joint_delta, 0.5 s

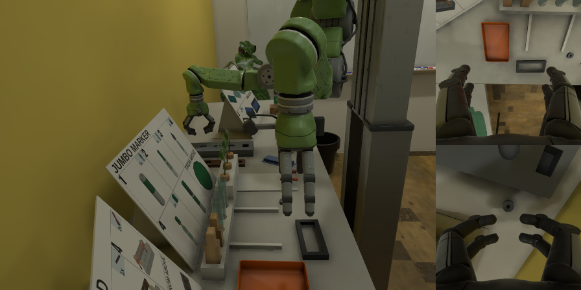R joints 8 4 23 70 137 118 114, 509 -270 50, 2 -6 -100, 95 31 0, 35, tips 18 -25 131, 18 25 131, -18 25 131, -18 -25 131. L joints 72 -45 78 84 110 159 128, 172 474 213, 0 0 -100, 0 -100 0, 126, tips 18 74 147, 18 -74 147, -18 -74 147, -18 74 147. Torso joints 814. Base. Camera 222 1015 526, 15 -91 -38, -99 -13 -8

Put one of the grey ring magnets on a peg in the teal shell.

R495505479501502484617499t500500501i500499500m500499500r500501500 B500500500
